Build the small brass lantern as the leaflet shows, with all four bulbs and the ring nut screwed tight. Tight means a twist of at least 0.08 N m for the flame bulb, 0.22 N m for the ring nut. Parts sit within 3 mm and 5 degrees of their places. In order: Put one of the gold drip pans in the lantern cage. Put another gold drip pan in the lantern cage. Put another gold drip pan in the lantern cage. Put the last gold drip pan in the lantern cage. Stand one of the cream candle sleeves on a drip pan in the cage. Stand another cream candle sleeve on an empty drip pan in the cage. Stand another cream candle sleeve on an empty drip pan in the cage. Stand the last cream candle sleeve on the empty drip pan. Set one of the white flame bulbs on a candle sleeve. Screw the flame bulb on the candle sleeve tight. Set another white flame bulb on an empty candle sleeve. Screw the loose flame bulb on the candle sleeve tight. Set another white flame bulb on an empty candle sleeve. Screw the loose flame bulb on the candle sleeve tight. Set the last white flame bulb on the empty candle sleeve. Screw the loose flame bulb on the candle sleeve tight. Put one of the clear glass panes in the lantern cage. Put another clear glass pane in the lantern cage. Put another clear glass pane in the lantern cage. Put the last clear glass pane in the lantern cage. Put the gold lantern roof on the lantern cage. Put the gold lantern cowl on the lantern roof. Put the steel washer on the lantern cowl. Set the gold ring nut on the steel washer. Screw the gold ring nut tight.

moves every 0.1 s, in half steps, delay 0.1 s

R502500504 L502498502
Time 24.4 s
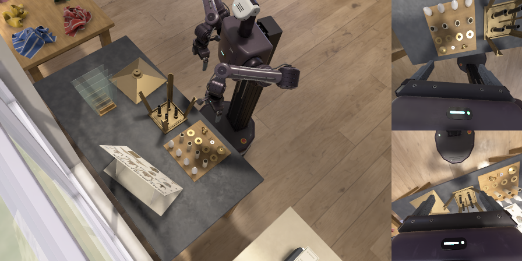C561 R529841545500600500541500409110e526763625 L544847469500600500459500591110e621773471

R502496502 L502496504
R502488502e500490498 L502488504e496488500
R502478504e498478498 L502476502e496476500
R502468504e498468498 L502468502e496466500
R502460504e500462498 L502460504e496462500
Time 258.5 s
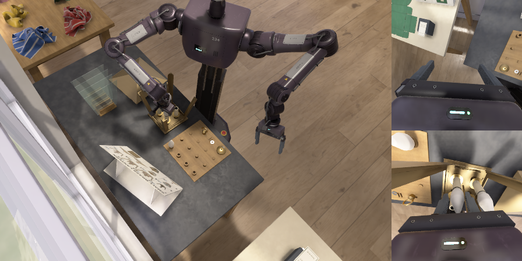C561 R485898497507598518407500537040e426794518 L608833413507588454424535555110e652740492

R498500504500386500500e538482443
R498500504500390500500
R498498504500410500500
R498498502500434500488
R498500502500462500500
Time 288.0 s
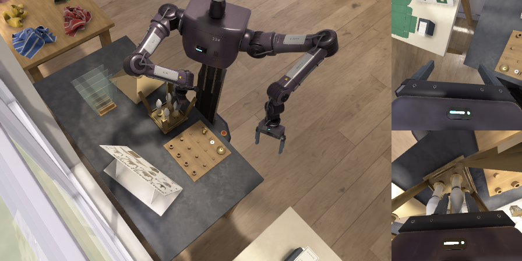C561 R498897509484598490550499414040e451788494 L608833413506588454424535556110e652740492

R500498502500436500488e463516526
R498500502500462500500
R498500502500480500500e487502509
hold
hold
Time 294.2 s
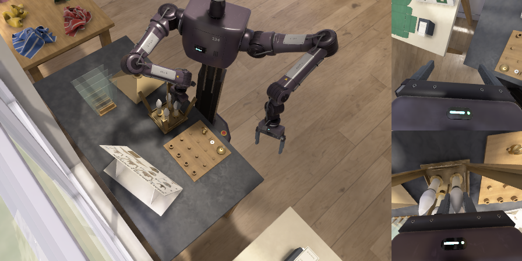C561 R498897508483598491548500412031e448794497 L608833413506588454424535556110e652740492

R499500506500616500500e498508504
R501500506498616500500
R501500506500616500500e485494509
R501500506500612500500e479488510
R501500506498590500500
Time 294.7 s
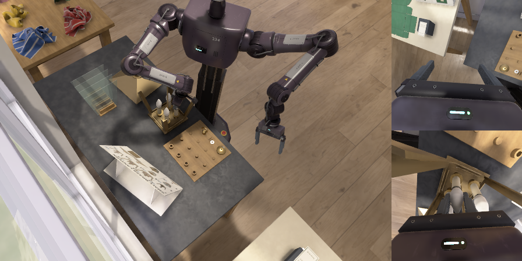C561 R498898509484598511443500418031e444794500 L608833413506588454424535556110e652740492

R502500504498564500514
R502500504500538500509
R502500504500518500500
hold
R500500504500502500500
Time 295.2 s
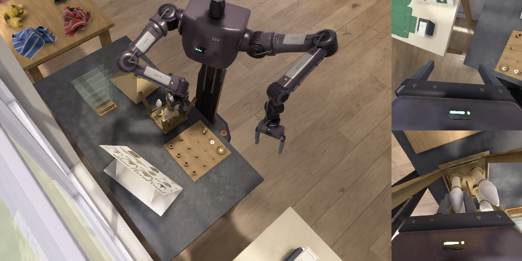C561 R499898509491598517413500451041e440796503 L608833413507588454424535556110e652740493

hold
hold
hold
hold
hold
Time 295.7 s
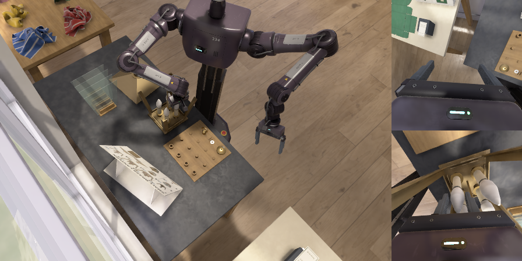C561 R499898509491598517412500452040e440796504 L608833413507588454424535556110e652740492

hold
R500498502500462500500
R498498502498422500500
R498500500498402500500
R498500500500392500500
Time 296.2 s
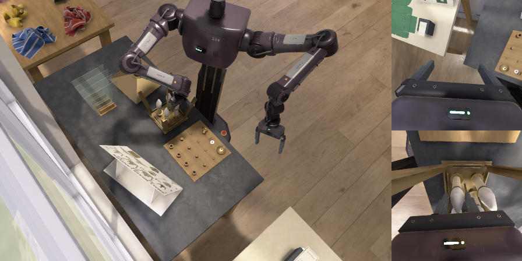C561 R498898509484598510446500416040e446794499 L608833413507588454424535556110e652740492

R498498502500386500500e535474471
R498498502500386500500
R498500500500386500500
R498500500500390500500
R500498502500410500500e481496508
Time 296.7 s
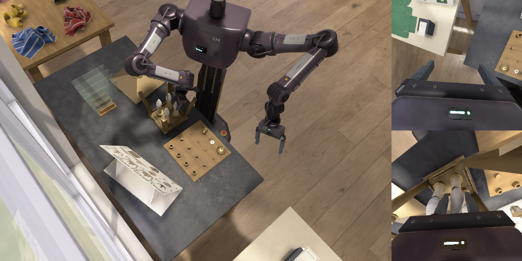C561 R498898509484598490550500413040e453787493 L608833413506588454424535556110e652740492

R500498502500434500488e459518526
R498500504500460498500
R498500502500488498500
R500500502500530500500
R498500504500570502500
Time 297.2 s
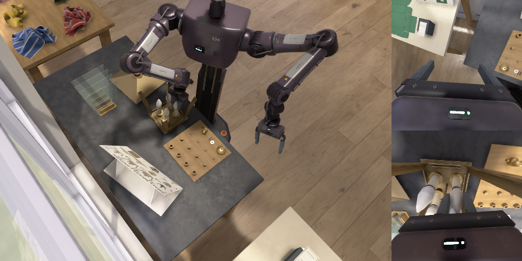C561 R498898508487598487569500427031e447790497 L608833413507588454424535556110e652740492

R498500504500598500500
R497500506500610500495
R499500506500614500500e497512506
R499500506500614500500e491500505
R499500506500614500500
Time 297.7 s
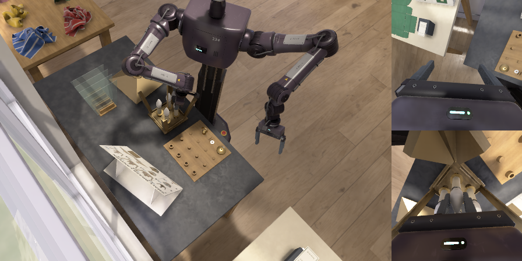C561 R498898509482598505473500404031e447795498 L608833413506588454424535556110e652740492

R501500506500612500500e478498516
R501500506500590500500e483490510
R501500506500564500515
R501500506500540500509
R501500506500512500500
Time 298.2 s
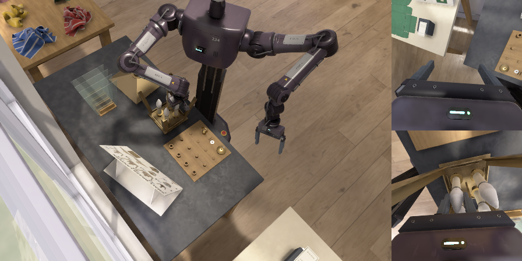C561 R498898509490598516414500449031e441795503 L608833413507588454424535556110e652740492

R499500506500468500500
R500500504500428500500
R498498500500404500500
R498498500500390500500
R498500500498386500500e537474470
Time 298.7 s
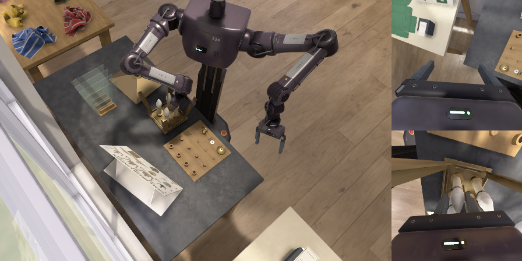C561 R499898509482598507466500406040e448793497 L608833413506588454424535556110e652740492

R496500500498386500500
R498500500500384500500e511480487
R500498502500390500500e487496505
R500498502500410500500e470510519
R498500502500436500488
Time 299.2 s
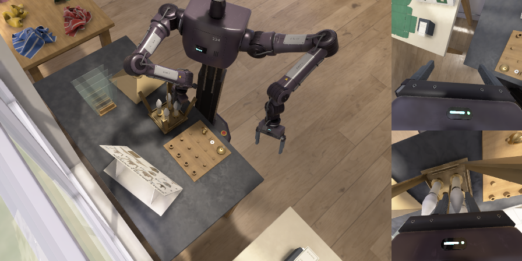C561 R498898509485598488563500422040e449790496 L608833413506588454424535556110e652740492

R500500502500462500500
R500500500
R500500502500530500500
R500500504500570498500
R497500506500596500500
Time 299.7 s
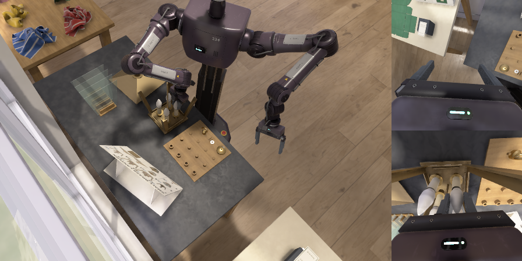C561 R498898508484598489556500417031e448792497 L608833413506588454424535556110e652740492

R499500506500610500500
R499500506500614500495e491518511
R499500506498614500500e489500507
R501500506498614500500
R501500506500610500500
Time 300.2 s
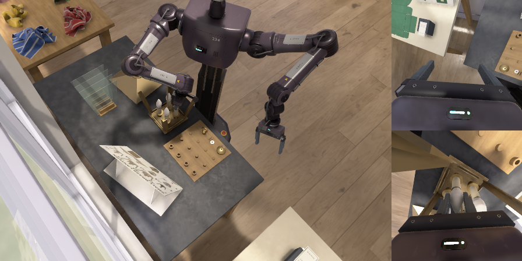C561 R498898509483598509452500412031e445796500 L608833413507588454424535556110e652740492

R501500506500590500500
R501500506500566500514
R501500506500540500509
R501500506500512500500
R499498506500468500500
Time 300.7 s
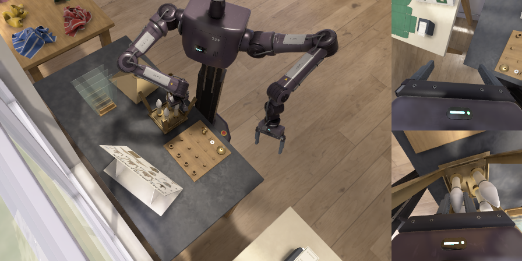C561 R498898509490598517414500450031e440798505 L608833413507588454424535556110e652740492

R500498504500428500500
R498500500498402500500e536480465
R498500500498390500500
R498498500500386500500
R496500500500386500500
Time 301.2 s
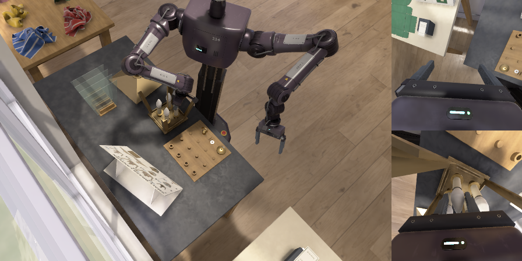C561 R499898509481598502487500401040e448794497 L608833413506588454424535555110e652740492

R498500500500386500500
R498498500500390500500
R498498502500410500500e487490507
R500500502500434500488
R500500502500460498500
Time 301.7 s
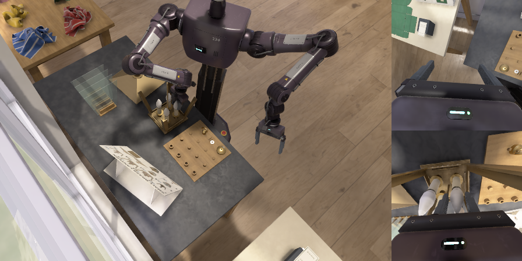C561 R498898509487598487571500430040e448790496 L608833413506588454424535556110e652740492

R500498502500482500500
R500498502500494500500
hold
hold
hold
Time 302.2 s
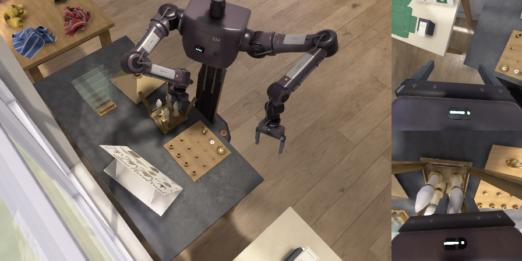C561 R498898508488598486577500436032e448788496 L608833413506588454424535556110e652740492

R500500504498500500495
hold
hold
R500500504500536498500
R500500504500576498500
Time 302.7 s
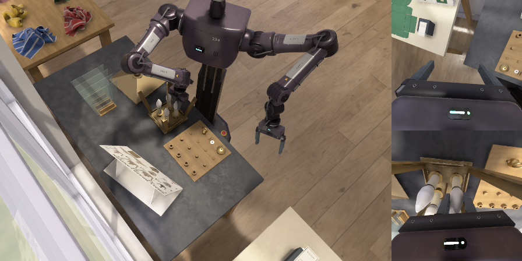C561 R498898508486598487569500428031e448790496 L608833413506588454424535556110e652740492

R499500506500598500500
R499500506500610500500
R499500506500614500500e489516511
R499500506500614500500e487502509
R501500506500614500500
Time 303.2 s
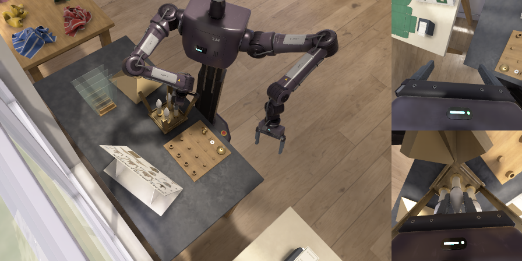C561 R498898509482598505473500404031e447795499 L608833413507588454424535556110e652740492

R501500506498612500500
R501500506498590500500
R501500506500564500514e480504518
R502500504500540500509
R502500504500514500500
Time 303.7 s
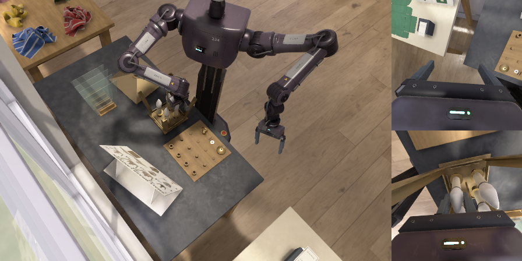C561 R499898509490598517414500449037e440798505 L608833413507588454424535556110e652740492

R500500504498470500500
R498500502498430500500
R496500500500404500500
R496500498500394500500
R498498500500410500500
